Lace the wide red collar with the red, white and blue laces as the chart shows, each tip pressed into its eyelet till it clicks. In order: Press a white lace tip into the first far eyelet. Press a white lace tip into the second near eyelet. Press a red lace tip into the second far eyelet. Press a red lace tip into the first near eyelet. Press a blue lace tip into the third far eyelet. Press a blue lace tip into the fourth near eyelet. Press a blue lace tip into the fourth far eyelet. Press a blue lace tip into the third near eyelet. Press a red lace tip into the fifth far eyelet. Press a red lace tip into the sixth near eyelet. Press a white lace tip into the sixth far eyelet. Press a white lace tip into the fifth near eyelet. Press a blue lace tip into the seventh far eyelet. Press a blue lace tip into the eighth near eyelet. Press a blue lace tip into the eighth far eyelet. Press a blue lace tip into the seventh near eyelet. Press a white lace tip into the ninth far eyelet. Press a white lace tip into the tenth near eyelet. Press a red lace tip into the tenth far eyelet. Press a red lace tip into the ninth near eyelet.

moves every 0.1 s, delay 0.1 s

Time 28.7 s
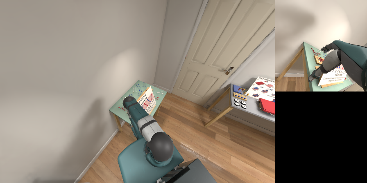C547 R487733336474588540462453579096t515488623i521606624m504606625e485636349 E474547

hold
Rm500498500
Ri498500500m500481499
Ri496500500m500456485
Ri495500500m501444462
Rm502457456
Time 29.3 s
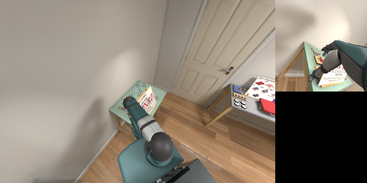C547 R487733336474588540462453579087t515488623i519605624m504574619e485636349 E474547

Ri498500500m502480467
Rm501495486
Rm501498493
Rt500501500i499499500m500500495
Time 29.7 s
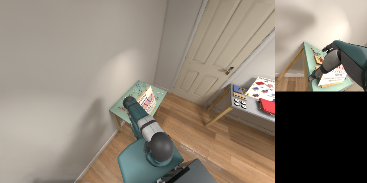C547 R487733336474588540462453579071t515488623i516605624m506543579e485636349 E474547

R500493507498501498500t500511501i499489501
R501482518495503496500t500512501
R501471530490504492500t500514499i500485496
R502465537485504489500t500512493i500487489
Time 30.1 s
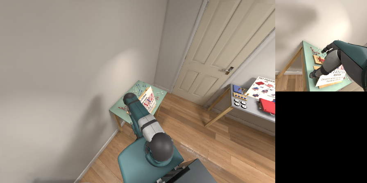C547 R487728341479591536462459583056t515498624i515595625m506544574e486629351 E474547

R503461540482503487500t500513486i501486483
R504458540481503487500t500512484i501489486
R505456539480502487500t501511488i501490492
R509453535478501487500t501513494i501490498
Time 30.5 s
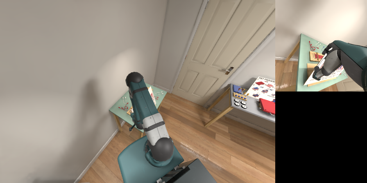C547 R489714355495599516461483591033t516513612i516578609m506544574e495583348 E474547

R518444526476502487500t501510498i501488500
R525438516474502488500t501511499i500495500
R527440508475502490500t501507500i501495500
R524449504479502493500
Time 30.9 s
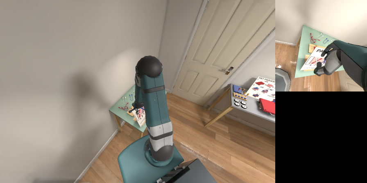C547 R497689364514597478464525590013t517527606i517566608m506543574e510550326 E474547

R518463503486502496500t500496500i501495499
R512476503493501498500i500498500
R506489502497500499500t500500499i500498499
Rt501510497i501492497m500500498
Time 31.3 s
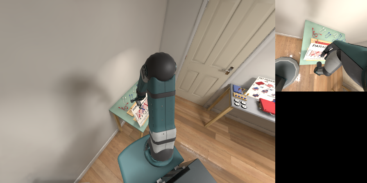C547 R503674364518591462468542585012t517526606i518563607m506543574e517541313 E474547

Rt501504500i500501500m500500501
Rt500504499i500497499m500500499
Rt500498501i499505502m500500501
hold
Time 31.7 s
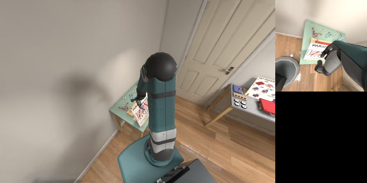C547 R504674364519591462468542585005t518532605i518561606m506543574e517541313 E474547

Rt500498501 B500500498
B500500493
B500500486
B500500480
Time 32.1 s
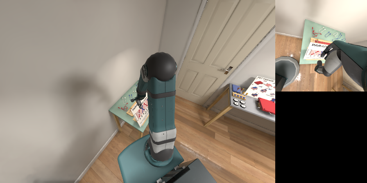C547 R504674365519591462468542585008t518530606i518564608m506543574e517541313 E474547

R501500500 B500500474
B500500468
B500500463
B500500457
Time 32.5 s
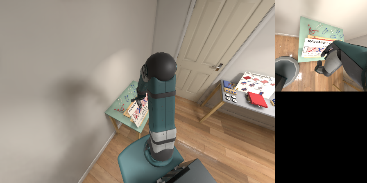C547 R504674365519590462468542585008t518530606i518564608m506543574e517541313 E474547

B500500452
B500500447
R501500501 B500500442
B500500438
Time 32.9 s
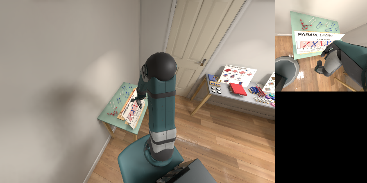C547 R504674365519590462468542585008t518530606i518564608m506543574e516541313 E474547

B500500433
B500500429
B500500426
B500500423
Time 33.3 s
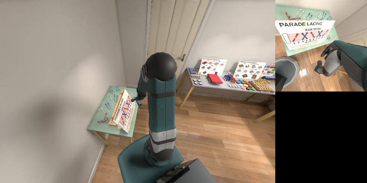C547 R504674365519590462468542585008t518530606i518564608m506543574e516541313 E474547

B500500420
R501500500500501500500 B500500417
B500500415
B500500414
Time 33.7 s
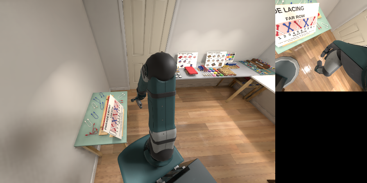C547 R504674365518590462469542585008t518530606i518564608m506543574e515541313 E474547

B500500413
B500500412
B500500411
B500500411
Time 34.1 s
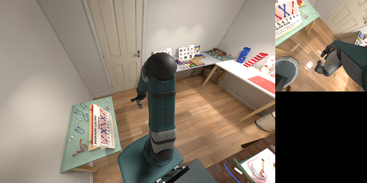C547 R504674365518590462469542585008t518530606i518564608m506543574e515541313 E474547

B500500412
B500500412
B500500414
B500500416
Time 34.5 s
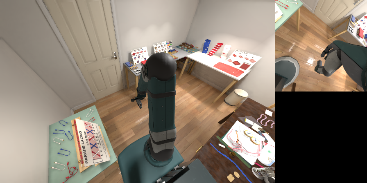C547 R504674365518590462469542585008t518530606i518564608m506543574e515541313 E474547

B500500419
B500500421
B500500424
B500500427
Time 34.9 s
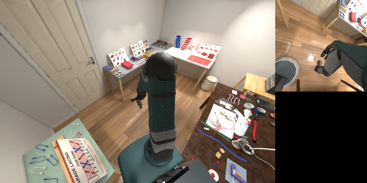C547 R504674365518590462469542585008t518530606i518564608m506543574e516541313 E474547

B500500431
R500500499 B500500436
B500500440
B500500445
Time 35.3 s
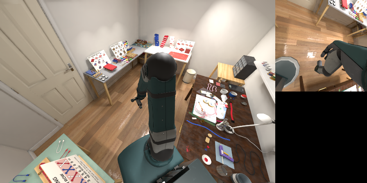C547 R504674365518590462469542585008t518530606i518564608m506543574e516541313 E474547

B500500449
B500500454
B500500461
R499500500 B500500467
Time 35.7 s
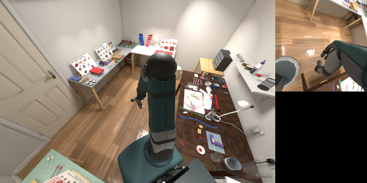C547 R504674364518590462469542585008t518530606i518564608m506543574e516541313 E474547

R499500500500499500500 B500500472
B500500477
B500500483
R500500500 B500500490
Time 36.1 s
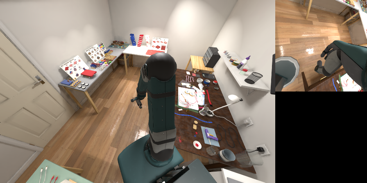C547 R504674365519590462468542585008t518530606i518564608m506543574e517541313 E474547

hold
B503500503
B508500511
B514500520
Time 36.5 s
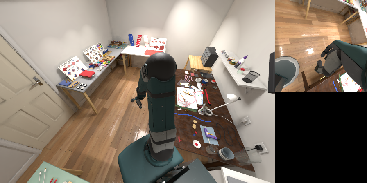C546 R504674365519591462468542585008t518530606i518564608m506543574e517541314 E474547

B519500528
R498500501 B524501535
R499500500 B530501543
B535502549
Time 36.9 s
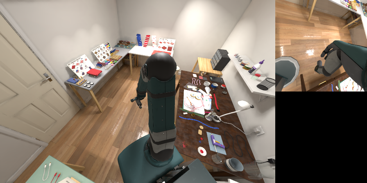C547 R503674365519591462468542585008t518530606i518564608m506543574e518541312 E474547

B540502555
B544502560
R499500500 B547503565
B551503572
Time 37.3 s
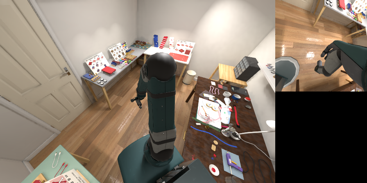C547 R504674365519590462468542585008t518530606i518564608m506543574e519541311 E474547

B554504575
R499500500 B557504579
B559505582
B560505583
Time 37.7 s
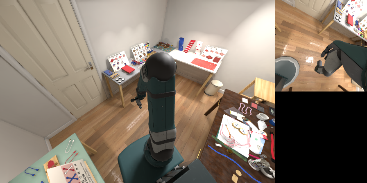C547 R503674364519590462468542585008t518530606i518564608m506543574e519541311 E474547

B561505585
R499500500 B562505585
B562505585
B561505584
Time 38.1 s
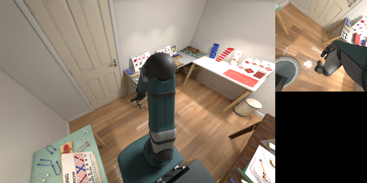C547 R503674365519590462468542585008t518530606i518564608m506543574e519541311 E474547

B559505582
B558505580
B556505576
B553504572
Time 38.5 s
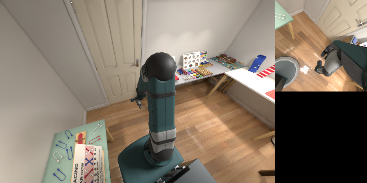C547 R503674365519590462468542585008t518530606i518564608m506543574e519541311 E474547

B549504567
B546504563
B542503558
B538503550
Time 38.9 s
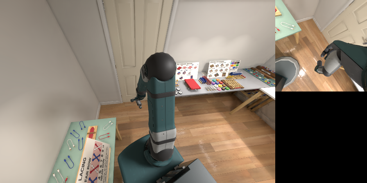C547 R503674365519590462468542585008t518530606i518564608m506543574e519541311 E474547

B533502544
R501500499 B528502536
B522502528
B516501521
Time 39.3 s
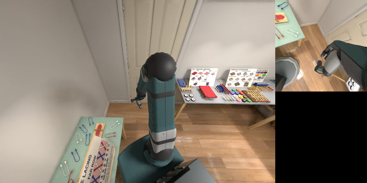C547 R504675364519590462468543585008t518530606i518564608m506543574e518541312 E474547

B511501513
R501499499 B505501507
B502501506
B503501513
